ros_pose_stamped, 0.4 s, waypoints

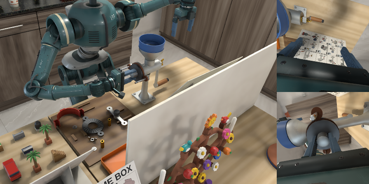R 411 -16 974, 0 100 -1, 0 -1 -100, 32. L 440 264 1150, 0 0 -100, 0 100 0, 110. Base. Camera 1192 -697 1682, -58 54 -62, 64 77 7
right_pose: {position: {x: 0.4110, y: -0.0161, z: 0.9736}, orientation: {x: -0.710, y: -0.001, z: 0.000, w: 0.704}}
right_gripper: {position: 0.0324}
left_pose: {position: {x: 0.4402, y: 0.2645, z: 1.1500}, orientation: {x: -0.001, y: 1.000, z: 0.000, w: 0.000}}
left_gripper: {position: 0.1100}
base: {forward: 0.0000, left: 0.0000, turn_left: 0.000}

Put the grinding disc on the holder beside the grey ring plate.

right_pose: {position: {x: 0.4111, y: -0.0362, z: 0.9736}, orientation: {x: -0.710, y: -0.001, z: 0.000, w: 0.704}}
right_gripper: {position: 0.0003}
base: {forward: -0.0001, left: 0.0000, turn_left: 0.000}
